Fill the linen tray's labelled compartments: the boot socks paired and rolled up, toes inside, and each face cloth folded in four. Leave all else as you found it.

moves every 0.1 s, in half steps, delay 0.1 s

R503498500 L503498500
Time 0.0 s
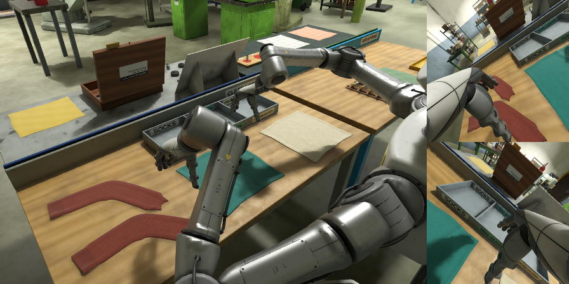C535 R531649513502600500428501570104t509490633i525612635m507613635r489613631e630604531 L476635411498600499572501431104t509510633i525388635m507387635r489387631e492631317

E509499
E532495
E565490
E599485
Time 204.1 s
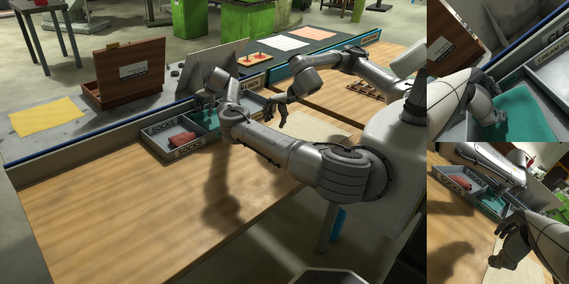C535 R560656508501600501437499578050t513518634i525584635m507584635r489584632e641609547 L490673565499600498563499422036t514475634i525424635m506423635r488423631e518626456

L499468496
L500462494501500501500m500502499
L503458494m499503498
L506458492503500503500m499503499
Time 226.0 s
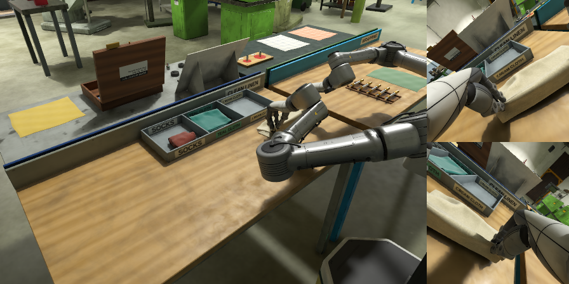C535 R610671564495600508436490576001t517539635i524555636m507557636r489552632e703618589 L566671528491599509565512425000t517461635i526447636m506444637r488449632e545639427

R519522482501500501500t503525491 L519520479t503475491
R517518484t503525491 L518518481t503475491
R517514484t503525491 L516516482t503475491
R516512482t503525491 L515516483t503475491e502508490
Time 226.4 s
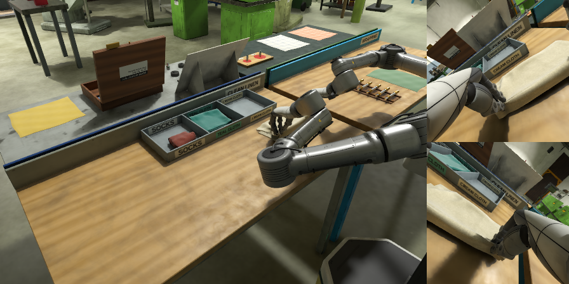C535 R614676560494599509436489576001t517539635i524555636m507557636r489552632e704621589 L570675524491599509565512425000t517460636i526447636m506444637r488449632e546643424

R515512483t503525491 L513514485501500501500t503475491e502506490
R510510488t503525491 L510512488t503475490
R507506493t503525491 Lt503475490
Rt503525491 Lt503475490
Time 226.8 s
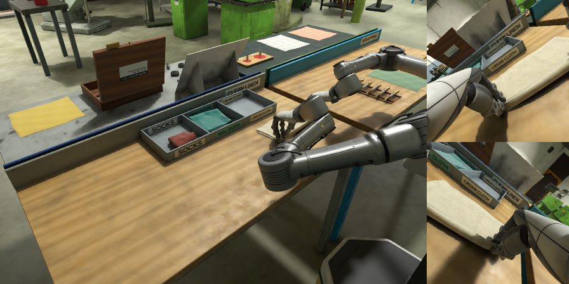C535 R616678558494599509436490576001t517539635i524555636m507557636r489552632e704623589 L572678521490599509565513425000t517460635i526447636m506444638r488449632e547645422

Rt503525491 Lt503475491
Rt503525491 Lt503475491
Rt503525491 Lt503475491
Rt503525491 Lt503475491
Rt502518493i499492497m499497498r500504501 Lt502482493i497507497m500506496r500495501
R503498497t499500498i501509501m500511500r500518502 L506496497499500499500t499500498i500488502m500490499r500481502
R506496495499500499500t497483499i501522501m500519500r500528500 Lt497517499i499477501m500481499r500468502
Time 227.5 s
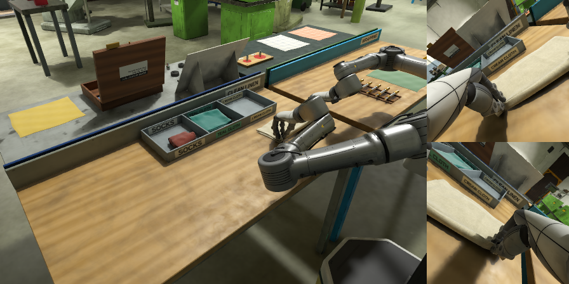C535 R616678558495599509436490576002t516539635i525555636m507557636r489554632e704623589 L572678521490599509565513425000t517460635i526445636m507443637r488445632e547645422

R506496495t497479499i501527500m500524500r500529500 L506496495499500499500t496523499i500471500m499479499r500479499
R506496495499500499500t497481499i499521498r500515498 L506498495499500499500t497521499i499481498m500486498
R506498495499500499500t499492500i499511498r500506499 L506498495t499509500m500489499r500495498
R506498495i500504499m500503500 L504496496499500499500m500494500
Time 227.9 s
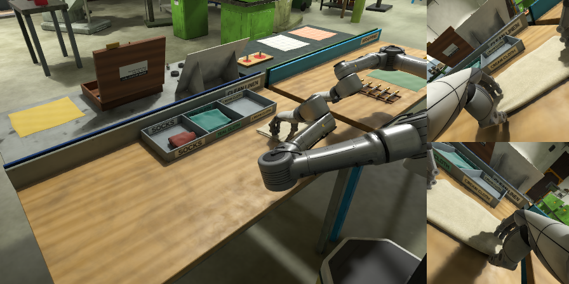C535 R617678557495600508436491576047t513518634i525582636m507582636r489584632e704623589 L573678520492599508565511425046t513482634i525417636m506421635r488420632e547645422

R506498495497500500500 L504496496496500498500
hold
R503498497499500499500
hold
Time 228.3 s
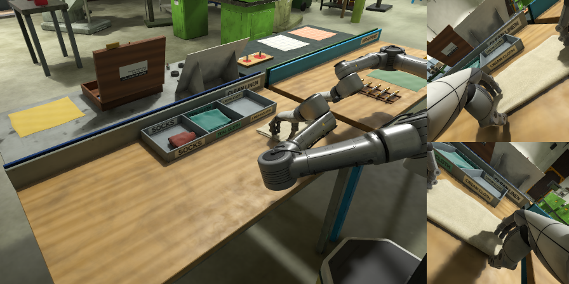C535 R617678556496600507436492576050t513518634i525584635m507584636r489585632e704623589 L573678520493600506565509424050t513482634i525417635m506416636r488416631e547644422

hold
R501484499499500499500 L503486497
R501468499497500497500 L503474497499500499500
R503454500497500497500 L503464497497500497500
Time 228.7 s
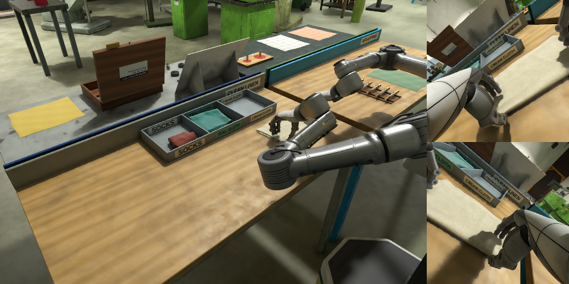C535 R617676556497600506436494577050t513518634i525584635m507584636r489585632e704622589 L574676519493600506565509424050t513482634i525417635m506416636r488416631e546644422

R503450500496500498500e501478501 L503460500496502496500
R510448502496500498500e510478502 L501460501497506497500
R518448505497500497500e517478506 L501460501496510498500
R531446509e528466509 L500460503496514498500
